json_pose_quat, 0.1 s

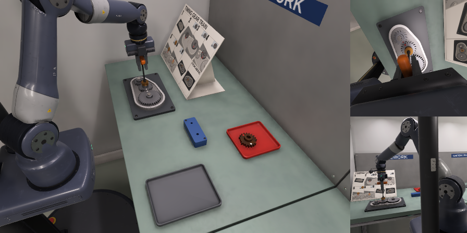R 447 322 136, 1 0 -100, 100 -1 1, 17. Base. Camera 309 -533 664, 22 68 -69, 95 -33 -2
{"arm": {"position": [0.447, 0.322, 0.136], "rotation": [0.001, 0.711, 0.703, 0.003], "gripper": 0.017}, "base": [0.000, 0.000, 0.000]}

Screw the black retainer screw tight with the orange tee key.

{"arm": {"rotation": [-0.001, 0.847, 0.532, -0.002], "gripper": 0.000}}
